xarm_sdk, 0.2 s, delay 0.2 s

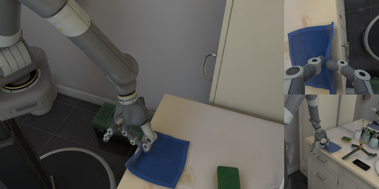R 373 -333 951, 2 -35 -94, -56 77 -30, 0, tips 0 -25 177, 30 126 155, 0 -3 163, -30 126 155. Camera 208 -868 1775, 23 66 -72, 93 -37 -5
arm.set_servo_cartesian([373.2, -332.9, 950.5, -162.3, -10.2, -147.0])
arm.set_gripper_position(0)
arm.move_thumb(0.0, -24.8, 176.9)
arm.move_index(30.3, 126.0, 155.5)
arm.move_middle(0.0, -3.3, 163.5)
arm.move_ring(-30.3, 126.0, 155.5)

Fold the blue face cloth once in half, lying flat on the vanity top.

arm.set_servo_cartesian([413.7, -370.2, 959.1, -176.2, -10.2, -146.6])
arm.move_thumb(0.0, -21.1, 175.7)
arm.move_middle(0.0, -11.7, 157.8)
